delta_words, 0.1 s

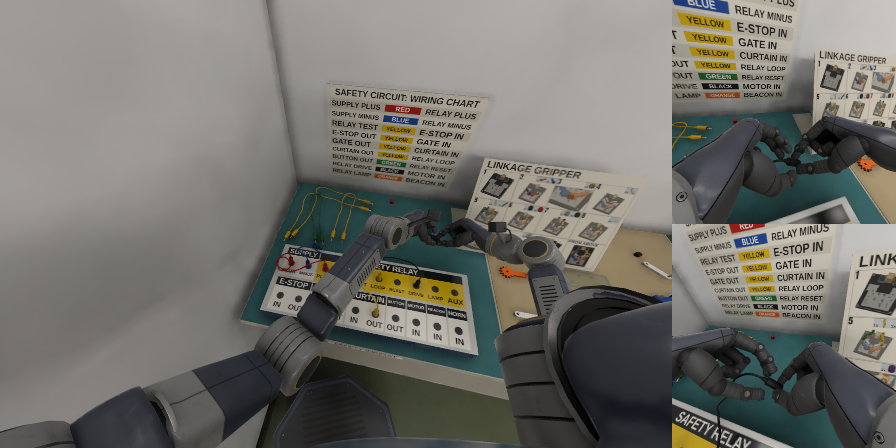R 304 586 406, -66 74 13, 20 0 98, 1, tips 16 35 124, 16 58 126, 6 45 63, -10 43 56, -22 41 51. L 274 573 408, 68 72 -11, -16 0 -99, 24, tips 15 -28 124, 24 -67 125, 6 -66 126, -10 -41 66, -21 -39 59. Base. Head -11 52. Camera 707, 0 78 62, 100 0 0

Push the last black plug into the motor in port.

R right 0 close 1t501510497i501490497m500500500r500499500l501500500 L right 4 down 6 tipaway 0 close 10t500496500i500504500m500506500r500501500l500500500 B500500500 E500500
